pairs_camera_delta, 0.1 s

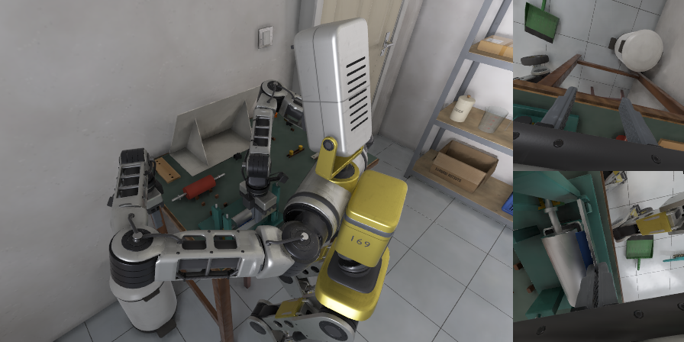R 1 144 914, -2 75 66, 67 50 -55, 3. L -304 133 859, -3 75 66, -68 -50 54, 60. Base. Camera 805, 2 -76 -65

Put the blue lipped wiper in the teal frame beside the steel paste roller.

R: position x=+0 y=+0 z=+0 rotation rx=+0.0 ry=+0.2 rz=-0.2 grip=-3 | L: position x=+0 y=+0 z=+0 | base forward=+0 left=+0 turn_left=+0.0
